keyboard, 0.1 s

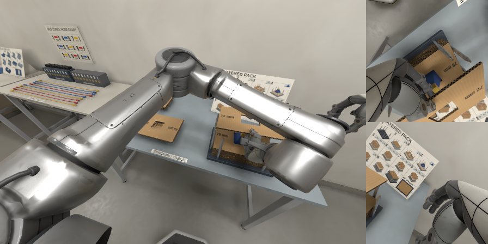R 547 291 319, 1 100 8, 33 -8 94, 56, tips 13 15 134, 26 87 135, 7 87 135, -11 43 71. L 257 344 315, 29 7 95, 2 -100 6, 2, tips 16 -37 134, 25 -56 134, 6 -55 134, -11 -46 60. Base. Head 14 41. Camera 553, 0 66 75, 100 0 0

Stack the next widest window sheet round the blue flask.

L> d1 s1 x2 thumb -1 0 1
